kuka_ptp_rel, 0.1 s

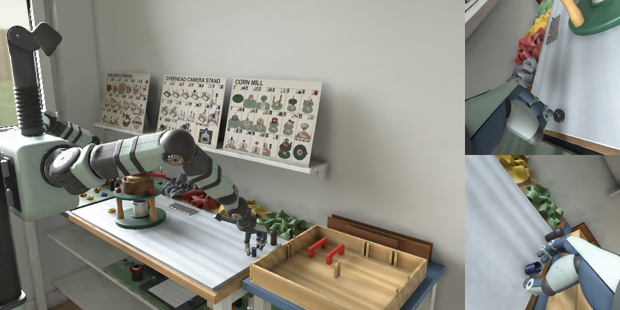R joints 126 56 5 90 4 0 -56, 522 -457 38, 0 0 -100, 100 1 0, 41, tips 13 13 104, 20 67 105, 5 65 105, -8 34 56. L joints 109 53 35 77 13 -27 -93, 562 347 49, 0 0 -100, -71 70 0, 0, tips 18 -36 68, 15 -37 103, 5 -36 63, -9 -34 55. Torso joints 785. Base. Camera -375 -1211 657, 70 66 -25, 68 -73 -1

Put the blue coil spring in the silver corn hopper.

R: GRIP(35.2)
R: SET_index({index_x 0.0, index_y -2.5, index_z 0.1})
